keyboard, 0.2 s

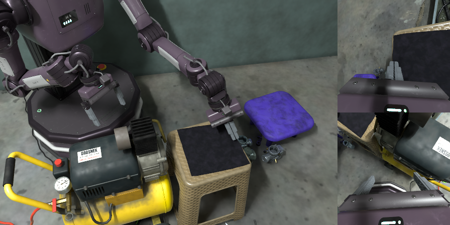R -226 723 669, 26 94 -21, -62 0 -79, 110. L 197 796 613, 41 85 -33, -91 36 -19, 1. Camera 1187, -3 74 67, 100 3 0

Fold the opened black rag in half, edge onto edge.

L> d4 f2 w1 i2 l11 x1
